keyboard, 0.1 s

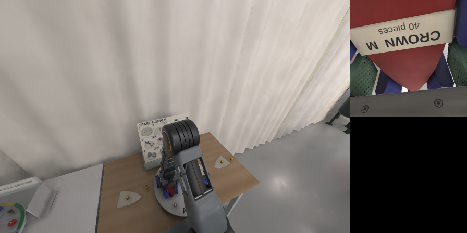R -38 755 389, 0 100 -1, 93 0 38, 92. Base. Camera 1643, 0 54 84, 100 0 0

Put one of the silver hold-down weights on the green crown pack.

> a2 r20 s1
